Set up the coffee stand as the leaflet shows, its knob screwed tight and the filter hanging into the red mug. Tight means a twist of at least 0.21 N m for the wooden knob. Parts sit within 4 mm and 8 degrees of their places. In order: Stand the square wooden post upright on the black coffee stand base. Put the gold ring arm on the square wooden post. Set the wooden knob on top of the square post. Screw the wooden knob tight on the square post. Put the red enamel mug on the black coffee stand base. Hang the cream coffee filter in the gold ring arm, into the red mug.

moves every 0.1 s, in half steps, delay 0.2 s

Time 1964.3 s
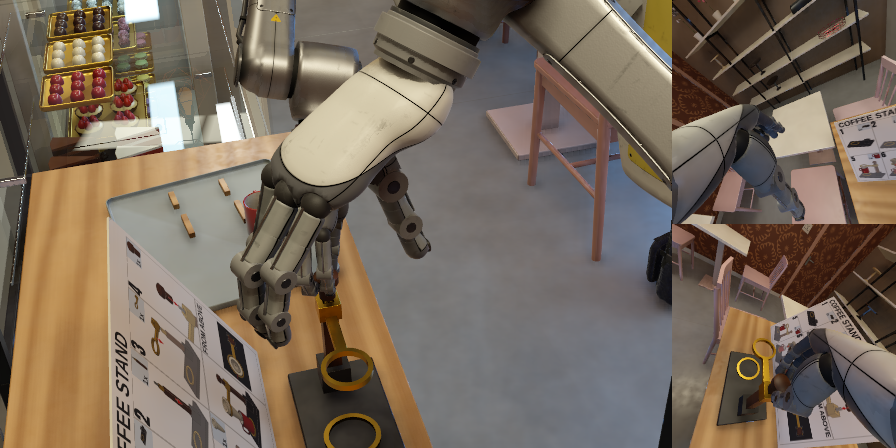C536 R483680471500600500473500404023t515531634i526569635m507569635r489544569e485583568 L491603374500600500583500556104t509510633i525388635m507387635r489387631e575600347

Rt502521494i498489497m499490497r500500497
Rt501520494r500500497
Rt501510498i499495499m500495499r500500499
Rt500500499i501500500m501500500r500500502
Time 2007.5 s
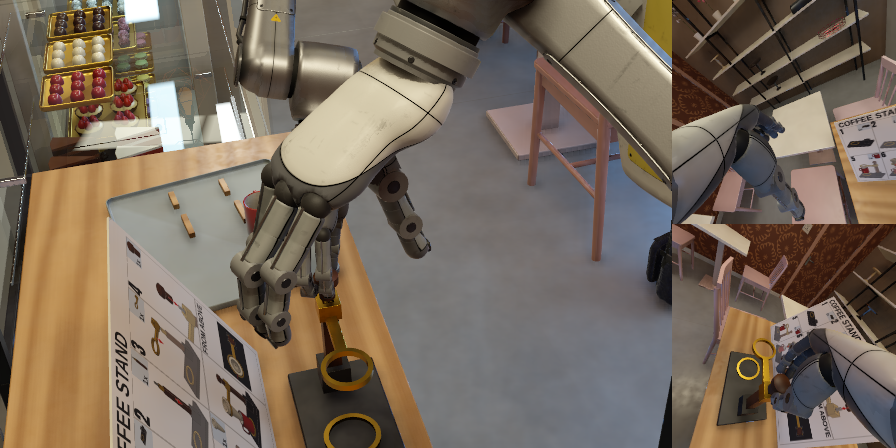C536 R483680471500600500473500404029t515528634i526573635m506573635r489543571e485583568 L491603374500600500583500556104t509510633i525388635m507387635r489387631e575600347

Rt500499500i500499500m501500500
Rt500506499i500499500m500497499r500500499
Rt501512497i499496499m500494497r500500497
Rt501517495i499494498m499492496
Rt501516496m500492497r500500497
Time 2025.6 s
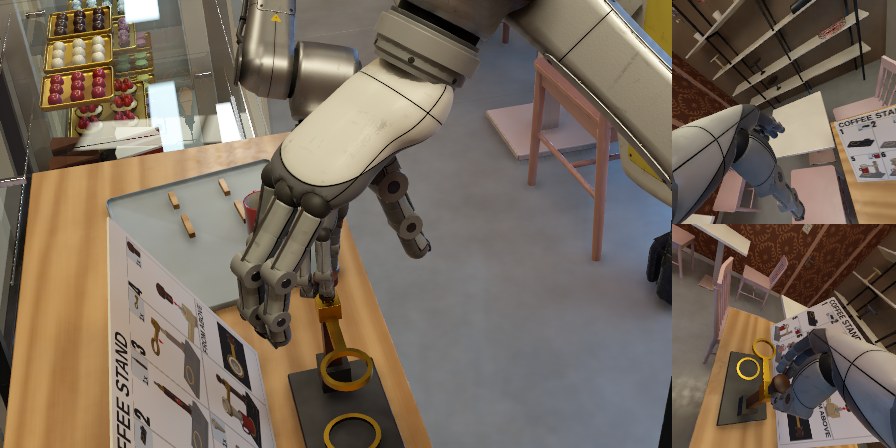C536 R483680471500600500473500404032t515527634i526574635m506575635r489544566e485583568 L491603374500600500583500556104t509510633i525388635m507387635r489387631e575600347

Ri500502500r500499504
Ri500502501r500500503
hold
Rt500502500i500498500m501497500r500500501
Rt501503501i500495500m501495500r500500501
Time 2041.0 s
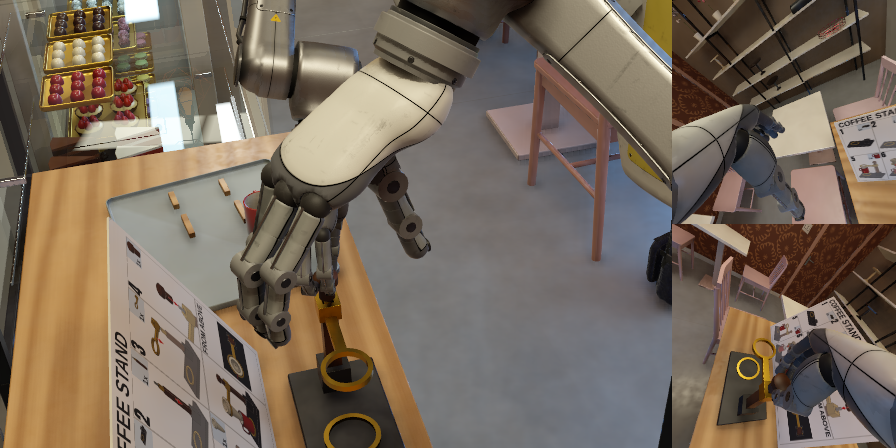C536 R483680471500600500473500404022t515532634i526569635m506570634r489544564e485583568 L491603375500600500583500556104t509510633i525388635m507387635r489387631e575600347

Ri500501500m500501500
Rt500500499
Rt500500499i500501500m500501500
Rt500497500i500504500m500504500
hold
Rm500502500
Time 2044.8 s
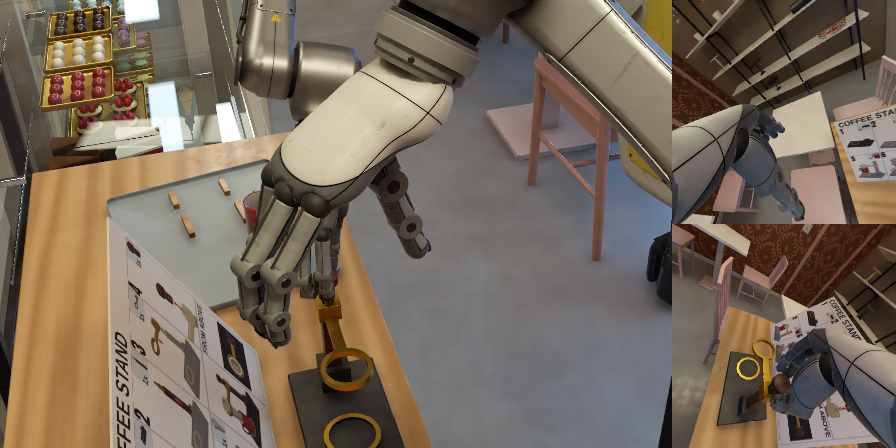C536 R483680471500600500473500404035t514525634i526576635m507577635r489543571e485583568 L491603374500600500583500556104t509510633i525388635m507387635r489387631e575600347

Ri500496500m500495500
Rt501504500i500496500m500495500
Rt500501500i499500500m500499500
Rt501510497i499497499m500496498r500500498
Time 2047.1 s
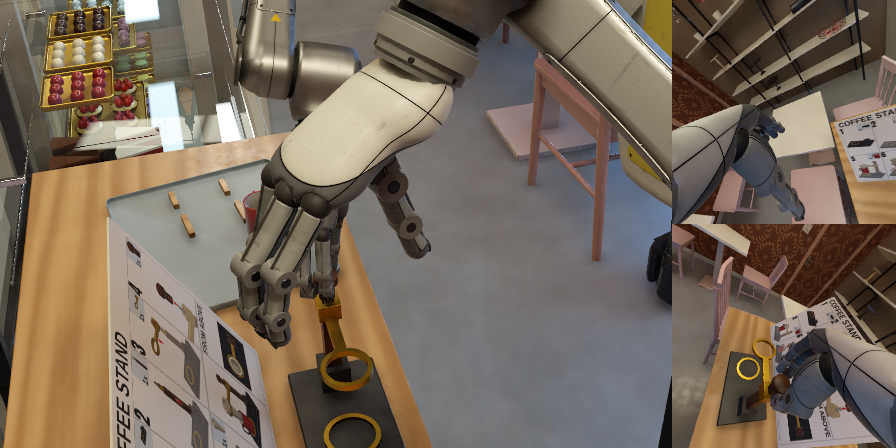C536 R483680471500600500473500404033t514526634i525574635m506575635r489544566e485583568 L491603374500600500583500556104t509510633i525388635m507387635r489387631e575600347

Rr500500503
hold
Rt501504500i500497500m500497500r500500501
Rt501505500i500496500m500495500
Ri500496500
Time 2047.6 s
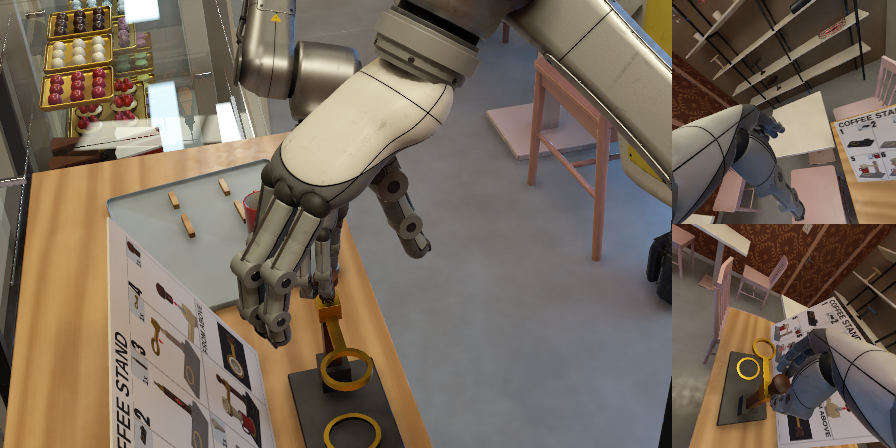C536 R483680471500600500473500404034t514526634i525576635m506576635r489544571e485583568 L491603374500600500583500556104t509510633i525388635m507387635r489387631e575600347

Rt501504500i500496500m500495500
Rt500499500i500501500m501500500
Rt501508498i500497499m500497499r500500499
Rt501516495i499494498m500494497r500500497
Rt501510497i500496499m500496498
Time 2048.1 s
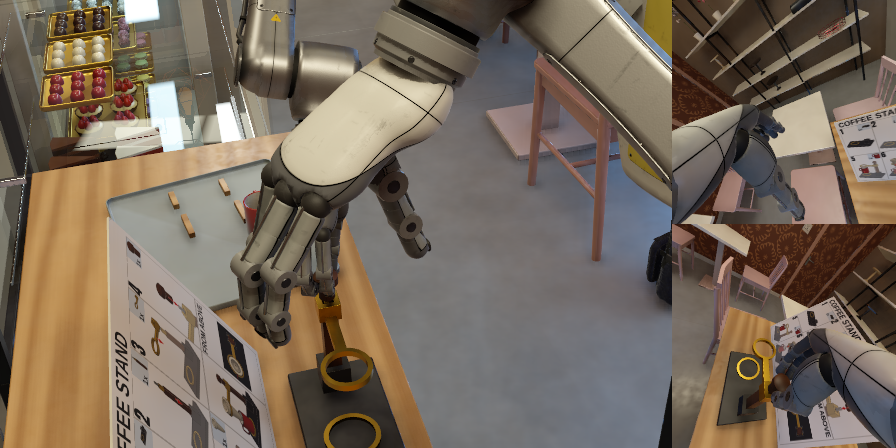C536 R483680471500600500473500404026t515530634i525572635m507571635r489544571e485583568 L491603375500600500583500556104t509510633i525388635m507387635r489387631e575600347

Rt500509498m500496499r500500497
Rt500511497i499496499m500494498r500500497
Rt501514497i499495499r500500497
Rt501514497r500500497
Rt501515496i499494498m499492497r500501497
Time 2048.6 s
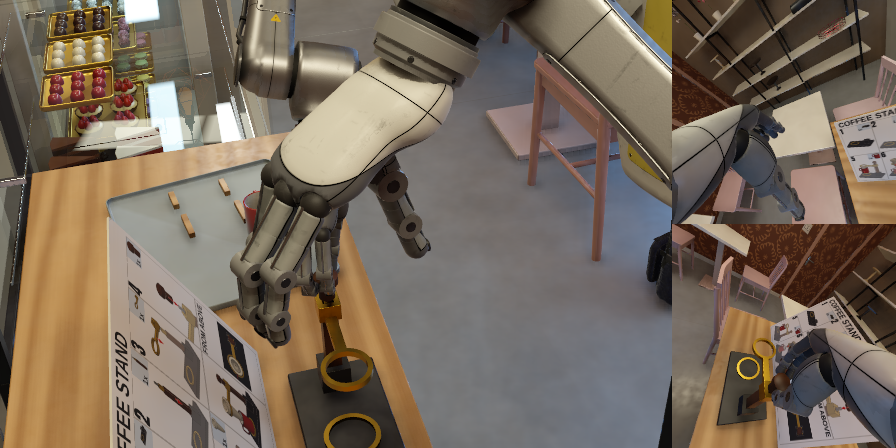C536 R483680471500600500473500404023t515531633i525570635m507570635r489544566e485583568 L491603375500600500583500556104t509510633i525388635m507387635r489387631e575600347

Rt500507498i500497499m500496499r500500499
Rt500499500i500500499m501500500r500500502
Ri500501500m500501500
Rt500499500i500501500m500501500
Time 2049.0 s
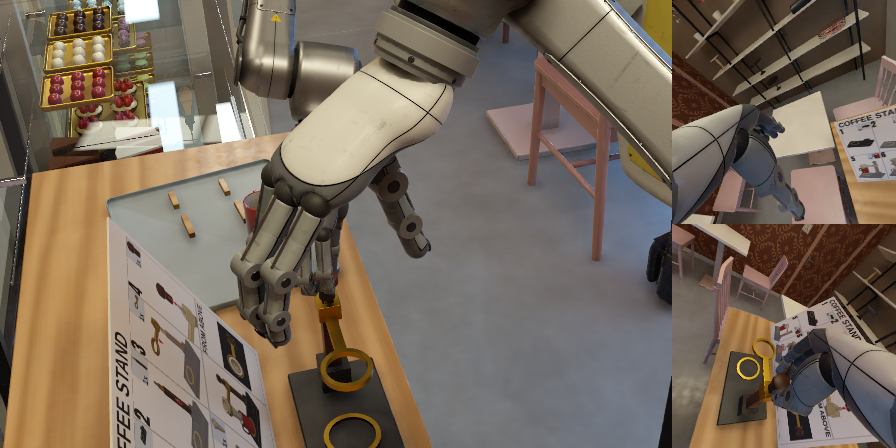C536 R483680471500600500473500404024t515531634i526570634m507571635r489544564e485583568 L491603375500600500583500556104t509510633i525388635m507387635r489387631e575600347

Ri500502501m500501500
Rt500499500m500502500
Rt500497499i500503500m500504500
Rm500503500
hold
Rt500499500i500502500m500501500r500499503
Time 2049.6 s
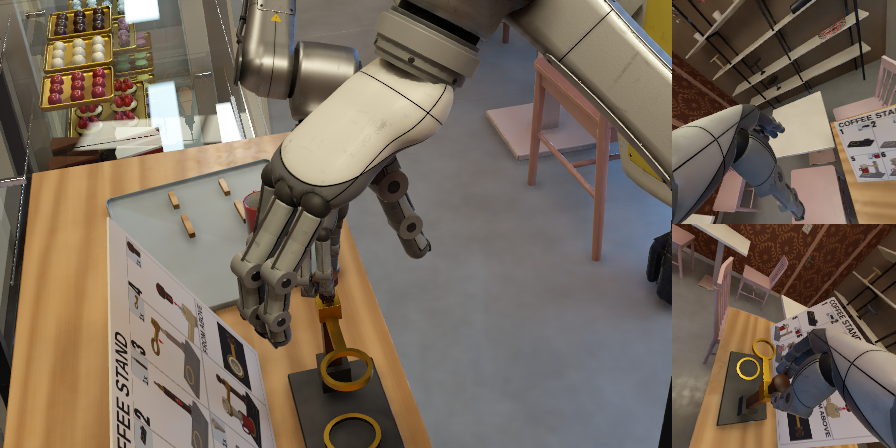C536 R483680471500600500473500404031t515527633i525574635m507575635r489544566e485583568 L491603374500600500583500556104t509510633i525388635m507387635r489387631e575600347

Rt500499501i500502501m500501500r500499504
Rt500499501r500500504
Rt500499501m500501500
Rr500500502
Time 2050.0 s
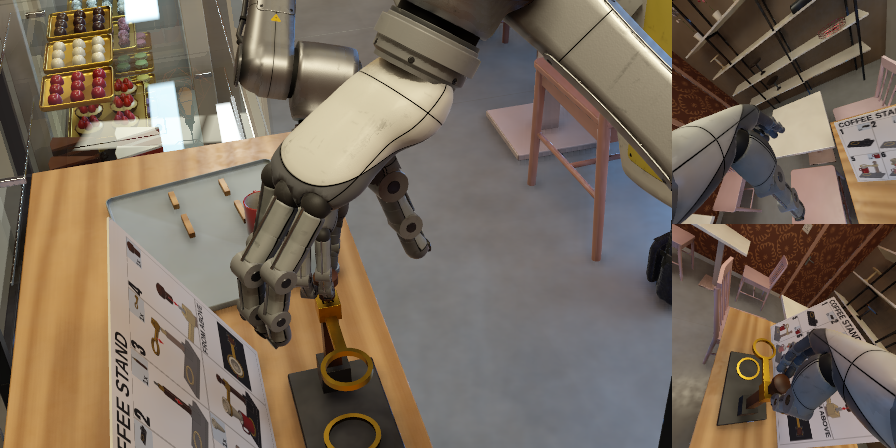C536 R483680471500600500473500404035t514525634i526576635m507576635r489543570e485583568 L491603375500600500583500556104t509510633i525388635m507387635r489387631e575600347

Rt500503500i500496500m500497500
Rt501505500i500495500m500495500
Rt501505500i500495500
Rt501504500i500496500m500495500
Rt500501500i500499500m500499500
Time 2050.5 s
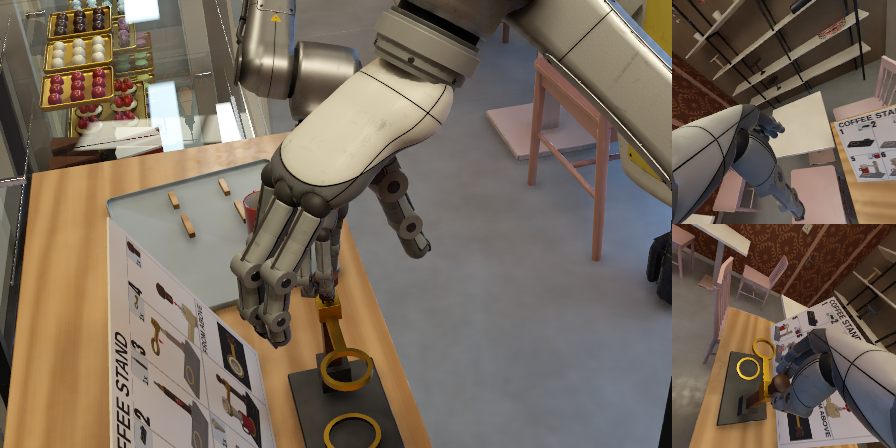C536 R483680471500600500473500404027t515529634i526572636m507572635r489543571e485583568 L491603374500600500583500556104t509510633i525388635m507387635r489387631e575600347

Rt501510497i499495498m500496498r500500498
Rt502519494i499491497m499493496r500500497
Rt502522493i499490497m499491496r500500497
Rt501518495i499492498m500493498r500500497
Rt501514496r500500497
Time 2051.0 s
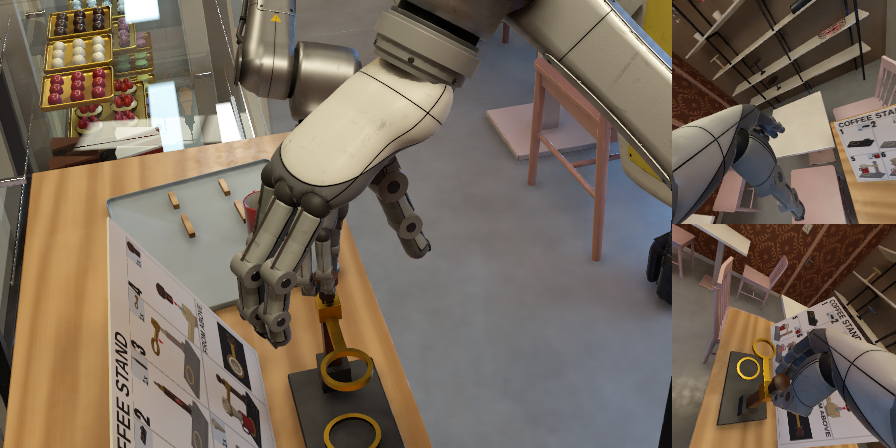C536 R483680471500600500473500404022t516532633i526569635m506570634r489543569e485583568 L491603375500600500583500556104t509510633i525388635m507387635r489387631e575600347

Rt501514496r500500497
Rt501514496r500500497
Rt500514496i499493498m500494498r500501497
Rt500507498i499497499m500497499r500500499
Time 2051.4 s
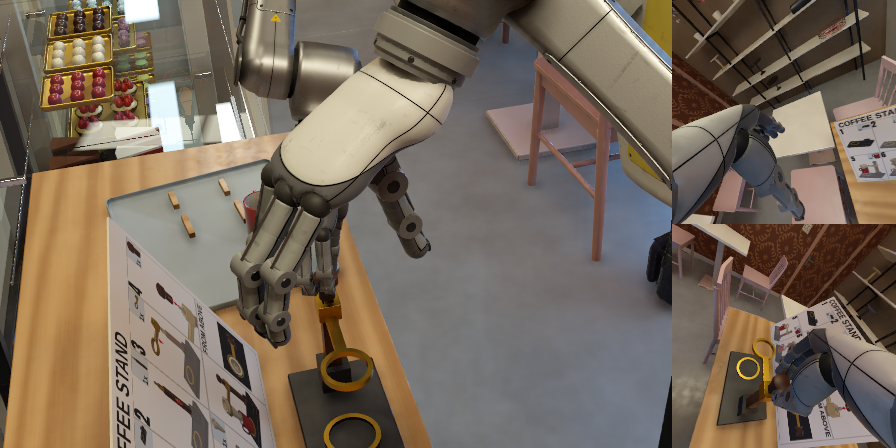C536 R483680471500600500473500404022t515531634i526569635m507570635r489543565e485583568 L491603375500600500583500556104t509510633i525388635m507387635r489387631e575600347

Rt500501500i500501500m499500500r500500502
Rt500499500m500501500
Ri500501500
Ri500501500m501501500
Rt500499500i500501500m500501500
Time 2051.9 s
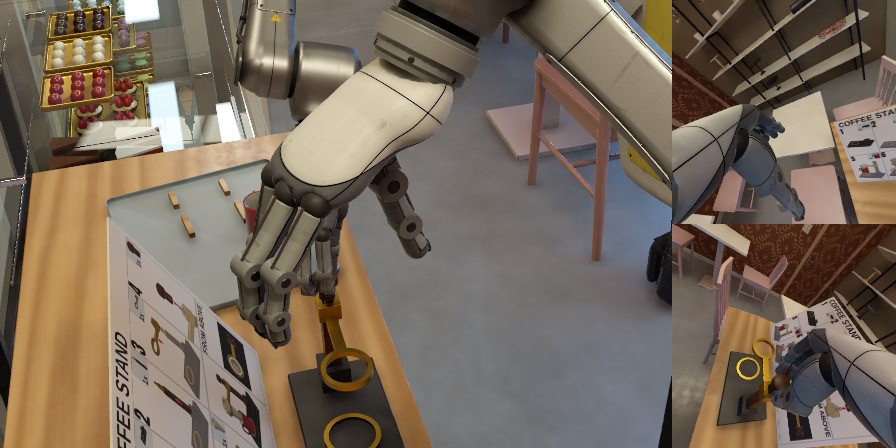C536 R483680471500600500473500404026t515529634i526571635m507571635r489544566e485583568 L491603374500600500583500556104t509510633i525388635m507387635r489387631e575600347

Rt499496500i500504500m500505500
hold
Ri500504500m500503500
Rr500500503
Rr500500504
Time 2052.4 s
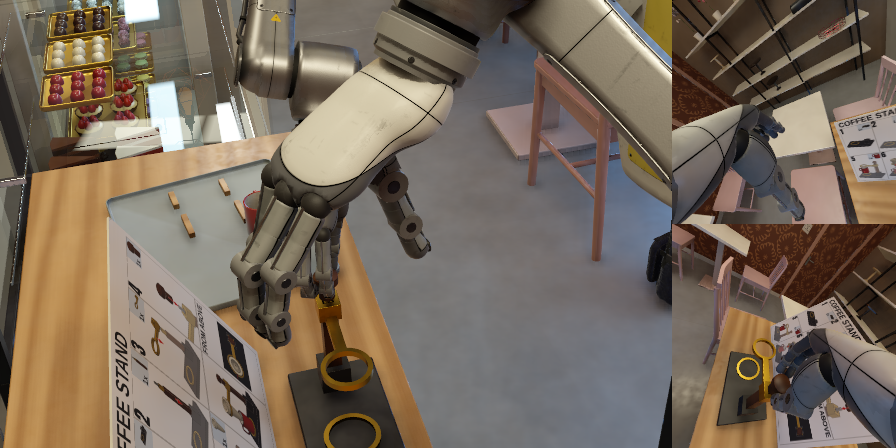C536 R483680471500600500473500404033t515526634i526574635m507576635r489544566e485583568 L491603374500600500583500556104t509510633i525388635m507387635r489387631e575600347

Ri500501500m500501500r500500504
hold
hold
Rt500503500i500497500m500497500r500500501
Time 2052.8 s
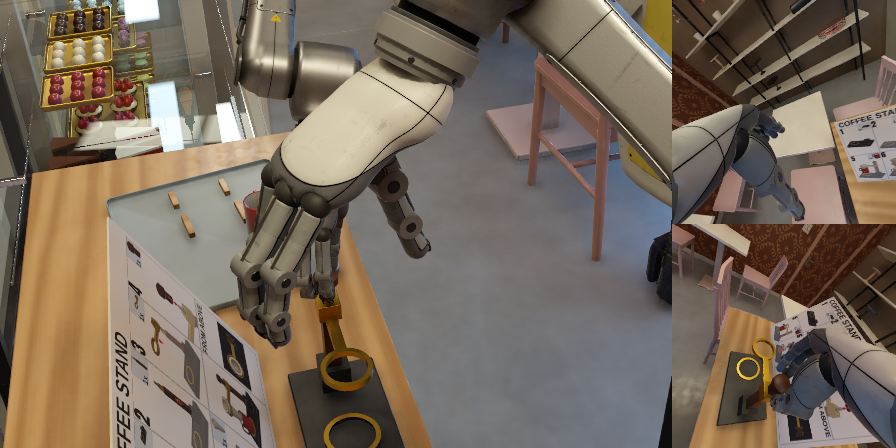C536 R483680471500600500473500404035t514525634i526576635m507577635r489544571e485583568 L491603374500600500583500556104t509510633i525388635m507387635r489387631e575600347

Rt501504500i500496500m500496500
Rt501504500i500496500
Rt501504500i500496500m500496500
Ri500496500m500496500
Rt500499500i500501500m500501500
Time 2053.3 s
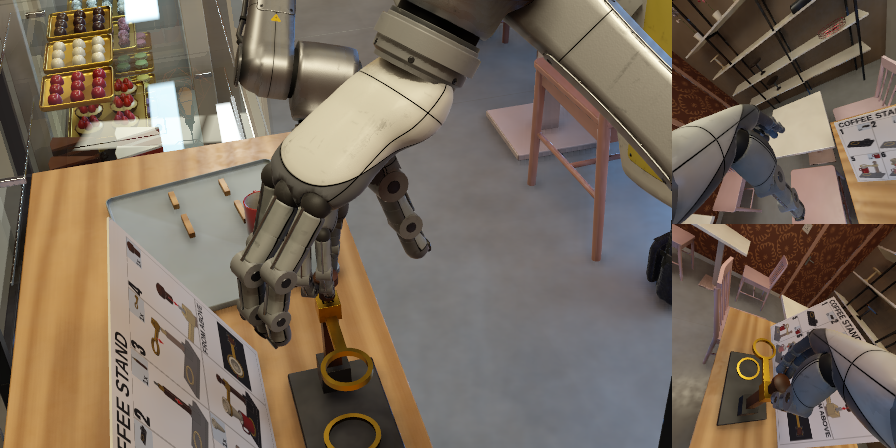C536 R483680471500600500473500404027t515529634i526572635m507573635r489543571e485583568 L491603375500600500583500556104t509510633i525388635m507387635r489387631e575600347

Rt500508498i499497499m500498499r500500499
Rt501518495i499493498m499493497r500500497
Rt502523492i499490497m499490496
Rt501518495i499492498m500493498r500500497
Rt501514496i499493498r500500497
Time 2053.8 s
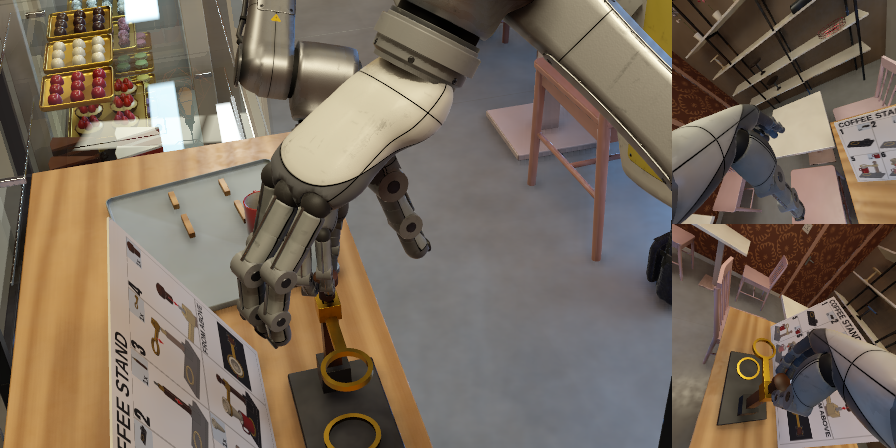C536 R483680471500600500473500404022t516532633i526570635m506570634r489544569e485583568 L491603375500600500583500556104t509510633i525388635m507387635r489387631e575600347

Rt501514496r500500497
Rt501514496r500500497
Rt501515496r500501497
Rt501514496r500501497
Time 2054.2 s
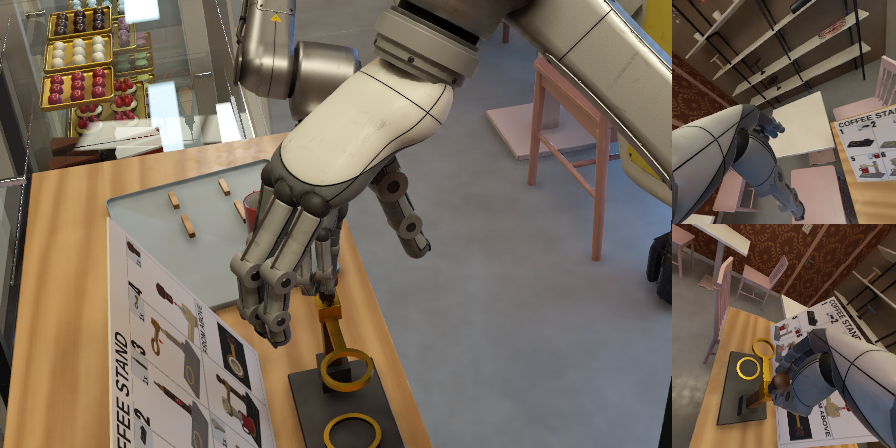C536 R483680471500600500473500404022t516532634i526570635m507570635r489544566e485583568 L491603375500600500583500556104t509510633i525388635m507387635r489387631e575600347

Rt500507498i499496499m500497499r500500499
Rt500501500i500500501m500499500r500499502
Rt500499500i500501500m500501500
hold
Rt500500499i500501500m500502500
Rt500500499i500502500
Rt500497500i500504500m500504500
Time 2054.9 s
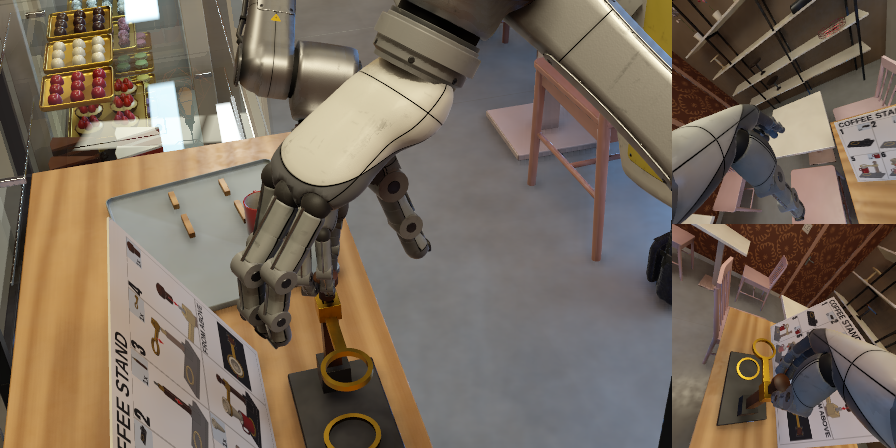C536 R483680471500600500473500404027t515529633i526571635m507572635r489543565e485583568 L491603374500600500583500556104t509510633i525388635m507387635r489387631e575600347

Rm500503500
hold
Rt500498500i500501500m500501500r500500503
Ri500501500r500500504
Ri500502500m500501500r500500505
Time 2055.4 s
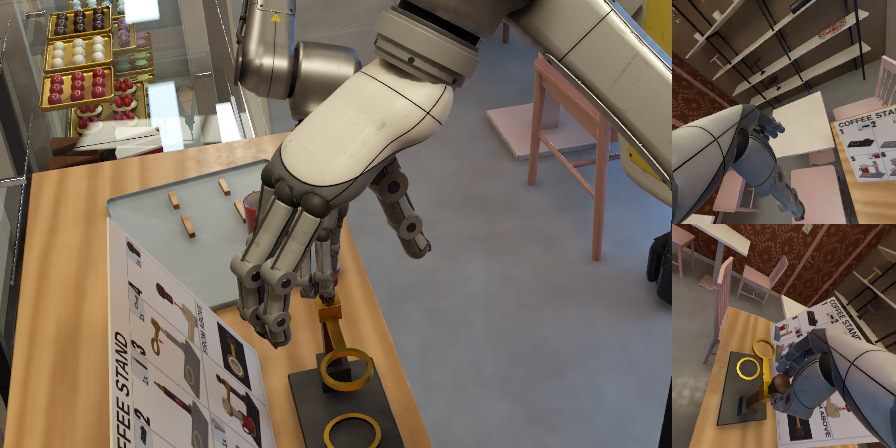C536 R483680471500600500473500404033t515526634i526575635m507575635r489543566e485583568 L491603374500600500583500556104t509510633i525388635m507387635r489387631e575600347

hold
hold
Rt500502501i500497501m500497501r500500501
Rt500503501m500496501
Rt501504500i500495500m500495500
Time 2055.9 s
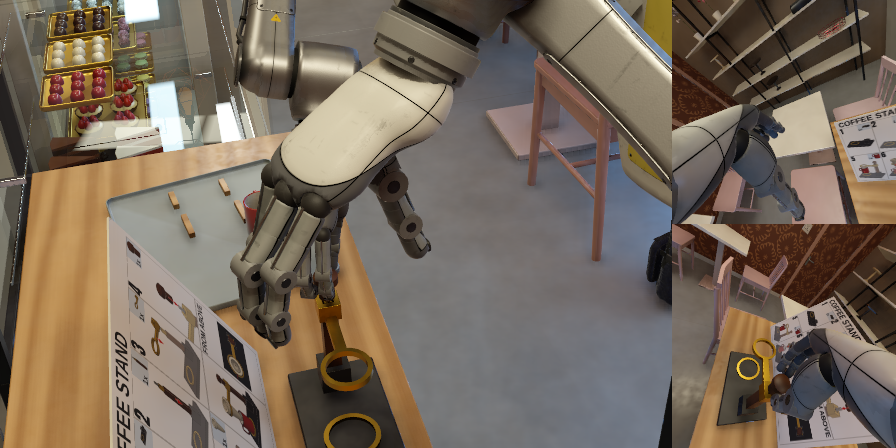C536 R483680471500600500473500404035t515526633i526577635m507576635r489543571e485583568 L491603375500600500583500556104t509510633i525388635m507387635r489387631e575600347

Rt501505500i500494500m500495500
Rt500502499i500497499m500498499
Rt501510498i499495499m500496498r500500498
Rt501517495i499493497m499492496r500500497
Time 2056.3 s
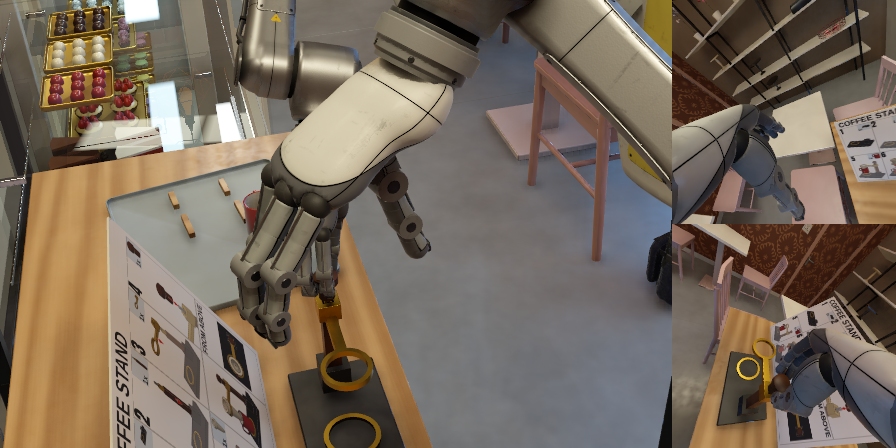C536 R483680471500600500473500404025t515529634i526570636m507571636r489543571e485583568 L491603375500600500583500556104t509510633i525388635m507387635r489387631e575600347

Rt502520494i499491497m499491496r500500497
Rt501520494i499491497m500490497r500500497
Rt501515496i499493498m500493498r500500497
Rt501515496r500500497
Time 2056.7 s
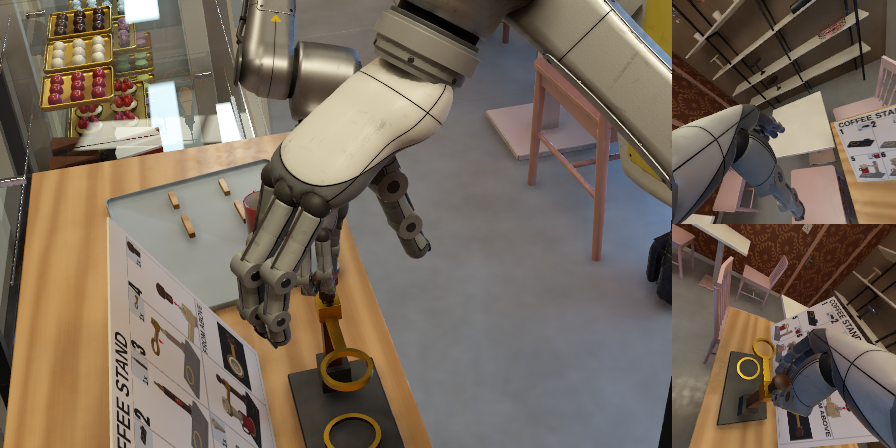C536 R483680471500600500473500404022t516532634i526569635m506570634r489543568e485583568 L491603375500600500583500556104t509510633i525388635m507387635r489387631e575600347

Rt501515496r500500497
Rt501514496r500501497
Rt500507498i499497499m500497499r500500499
Rt500501500i500500501m501500500r500500502
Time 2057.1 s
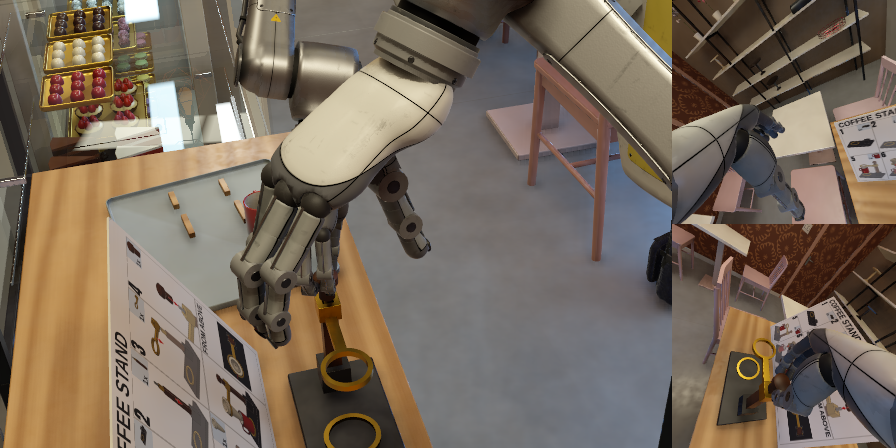C536 R483680471500600500473500404022t515531634i526569635m506570635r489544563e485583568 L491603375500600500583500556104t509510633i525388635m507387635r489387631e575600347

Rt500499500i500501500m500501500
hold
Rt500499500i500501500m500501500
Ri500502500m500501500
Rt499496500i500504500m500505500
Rm500504500
hold
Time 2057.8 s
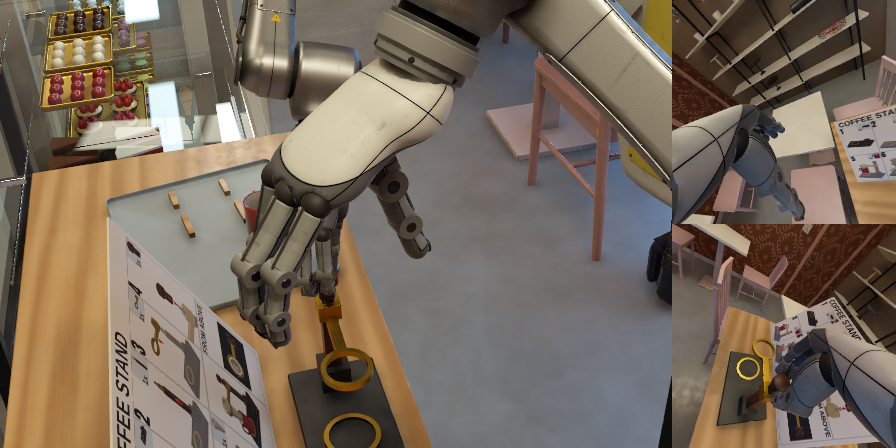C536 R483680471500600500473500404028t515528634i526572635m507573635r489544566e485583568 L491603374500600500583500556104t509510633i525388635m507387635r489387631e575600347

Ri500502500m500501500r500500503
Ri500502500m500501500r500500504
Rr500500504
Rr500500503
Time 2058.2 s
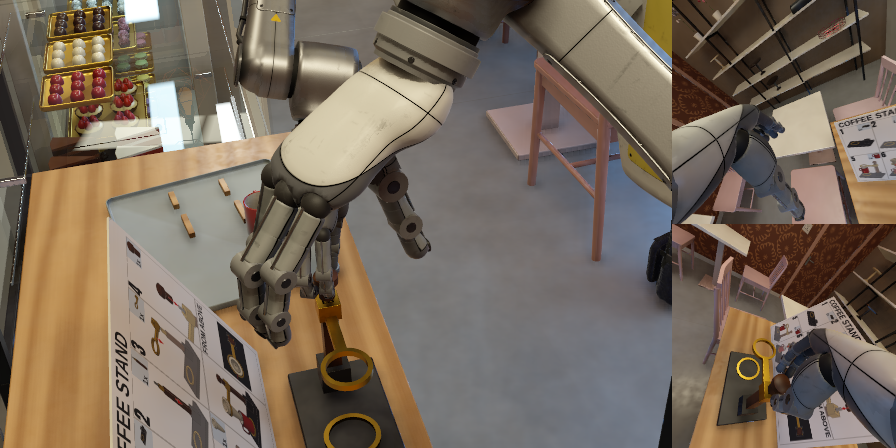C536 R483680471500600500473500404035t514525634i526575635m507576635r489544568e485583568 L491603374500600500583500556104t509510633i525388635m507387635r489387631e575600347

hold
Rt501503500i500497500m500497500
Rt501505500i500496500m500495500
hold
Rt501504500i500496500m500495500
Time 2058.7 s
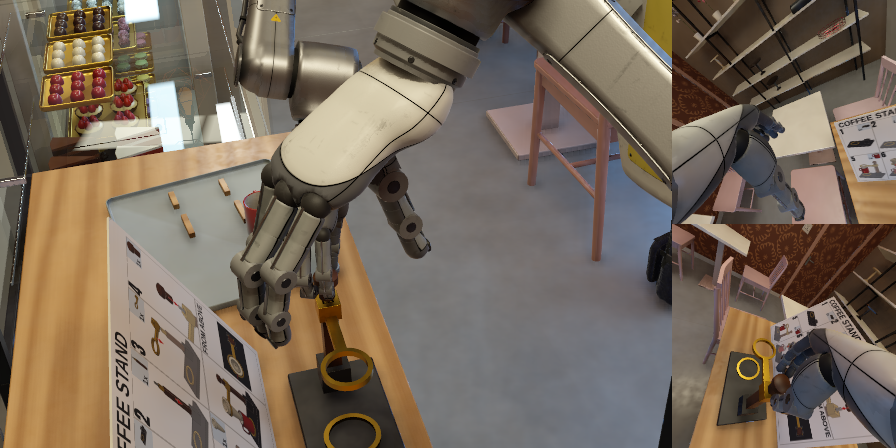C536 R483680471500600500473500404030t515527634i526574635m507574635r489544571e485583568 L491603374500600500583500556104t509510633i525388635m507387635r489387631e575600347

Rt500499500i500496500
Rt500505499i499499500m500498499
Rt501513497i499497499m500495498r500500497
Rt501511497i499498499m500497498
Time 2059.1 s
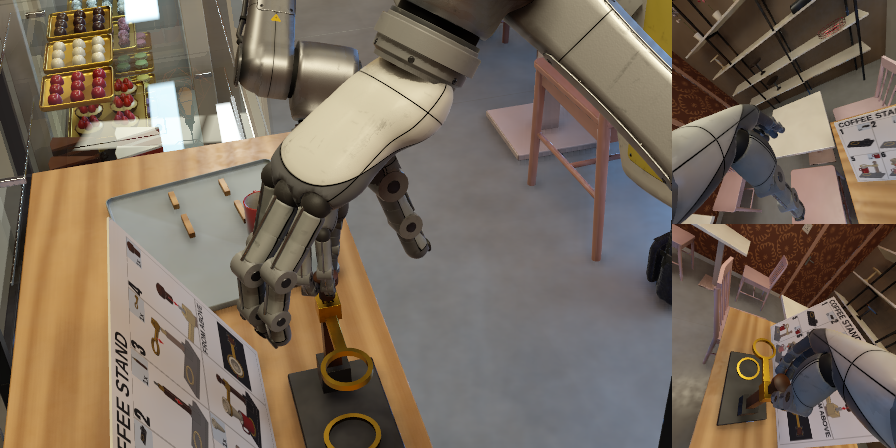C536 R483680471500600500473500404025t515529634i526570635m507570635r489544571e485583568 L491603375500600500583500556104t509510633i525388635m507387635r489387631e575600347

Rt500510497m500496498r500500497
Rt500511497i499496499m500495498r500500497
Rt501513496i499494498m500493497r500500497
Rt500513497m500493498r500500497
Rt501515496i499493498m500492497r500501497
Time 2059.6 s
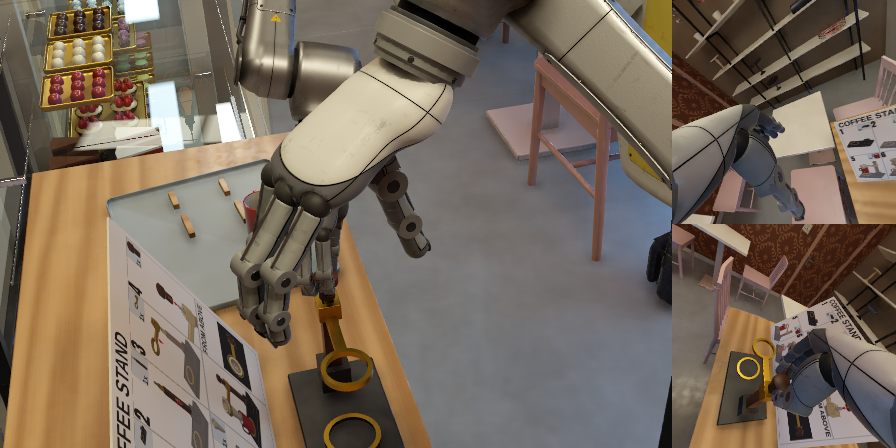C536 R483680471500600500473500404023t515531633i525570635m507571635r489544567e485583568 L491603375500600500583500556104t509510633i525388635m507387635r489387631e575600347

Rt500507498i500497499m500496499r500500499
Rt500500499i500501500m500501500r500500502
Rt500499500
Ri500501500m500501500
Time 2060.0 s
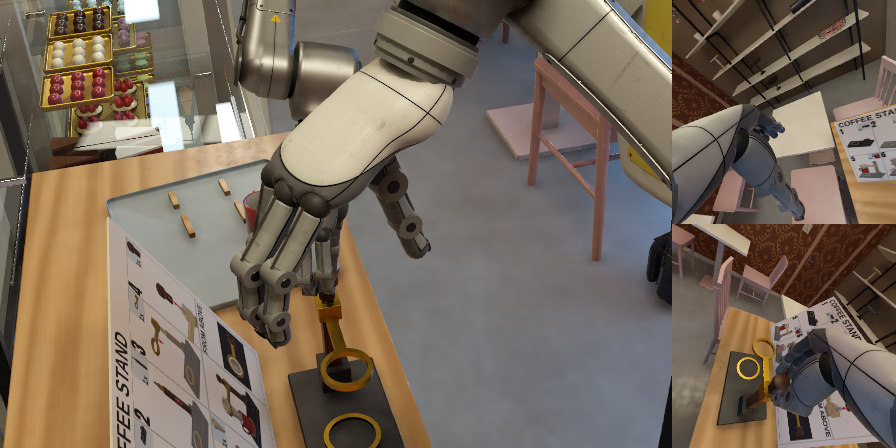C536 R483680471500600500473500404023t515531634i525570634m507570635r489544564e485583568 L491603375500600500583500556104t509510633i525388635m507387635r489387631e575600347

Rt500499500i500501500m500501500
Ri500502500m500502500
Rt500498500i500503500m500503500
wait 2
Rt500498500i500502500m500502500r500500502
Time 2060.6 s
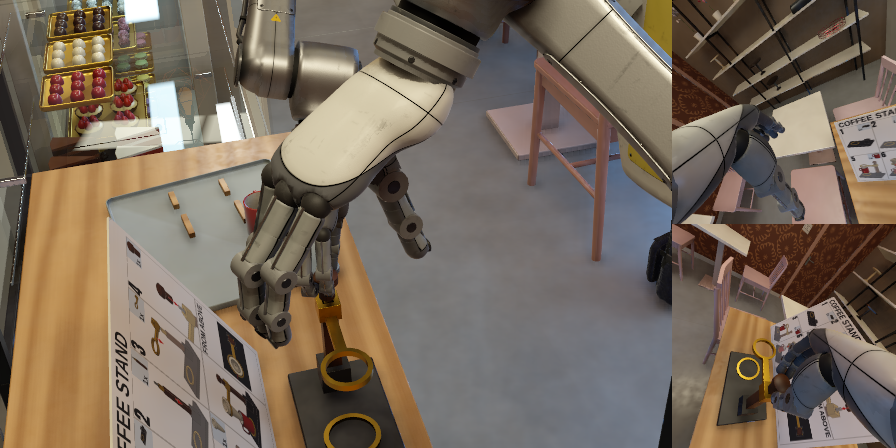C536 R483680471500600500473500404030t515528633i525573635m507574635r489544566e485583568 L491603374500600500583500556104t509510633i525388635m507387635r489387631e575600347

Rr500500503
Ri500502501r500500504
Rt500499501
hold
Rt500502500i500498500m500497500r500500501
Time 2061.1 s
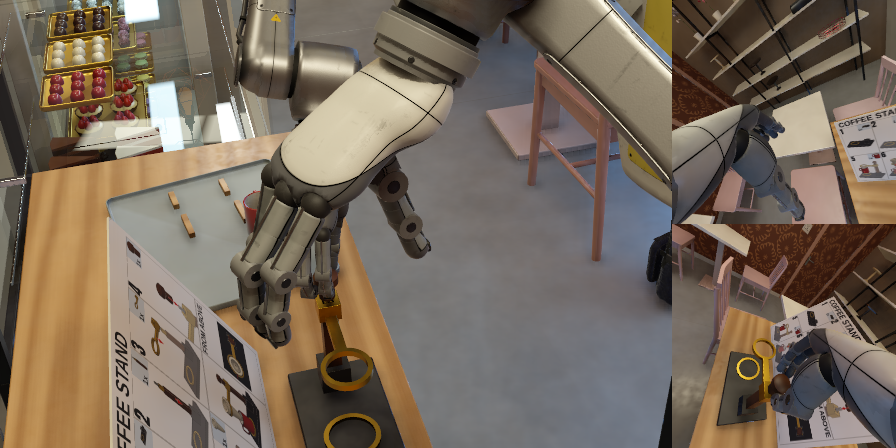C536 R483680471500600500473500404034t515526634i525576635m507576635r489544570e485583568 L491603374500600500583500556104t509510633i525388635m507387635r489387631e575600347

Rt501505500i500495500m500496500
Rt501505500i500495500m500496500
Rt501504500i500495500m500496500
Rt500501500i500499500m500501500
Rt500507498i500497499m500498499r500500499
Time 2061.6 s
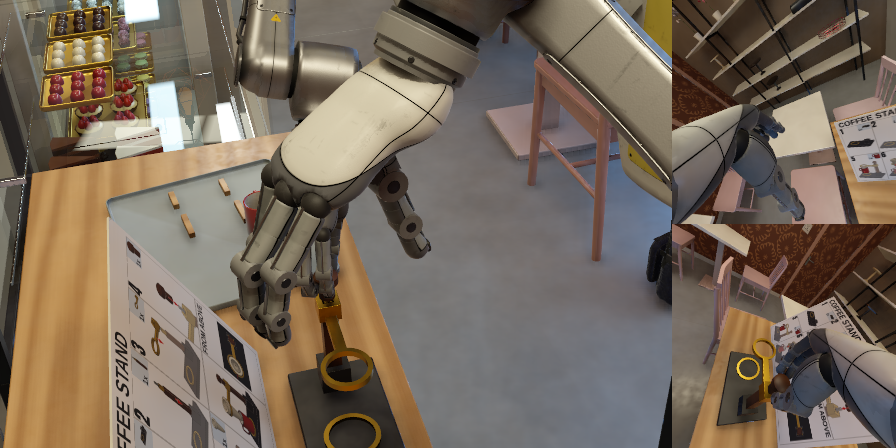C536 R483680471500600500473500404027t515529634i525572635m507572635r489544571e485583568 L491603375500600500583500556104t509510633i525388635m507387635r489387631e575600347

Rt501516496i499493498m499494498r500500497
Rt502523492i499489496m499490496
Rt502522493r500500497
Rt502522493i498489497m500490497r500500497
Rt502522493r500500497
